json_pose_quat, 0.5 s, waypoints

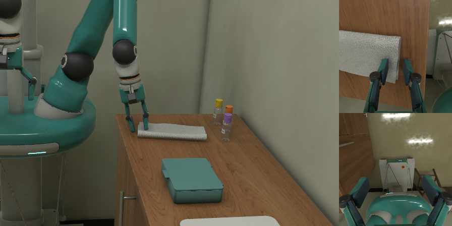R 548 7 989, 0 0 -100, 0 -100 0, 96. L 304 374 819, 5 23 -97, -16 -96 -24, 30. Camera 1884 99 1458, -91 21 -35, 20 98 7
{"right": {"position": [0.548, 0.007, 0.989], "rotation": [0.000, -1.000, 0.000, 0.000], "gripper": 0.096}, "left": {"position": [0.304, 0.374, 0.819], "rotation": [0.118, -0.990, 0.082, -0.014], "gripper": 0.030}}

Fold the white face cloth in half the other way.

{"left": {"position": [0.304, 0.380, 0.816], "rotation": [0.124, -0.989, 0.082, -0.014], "gripper": 0.011}}
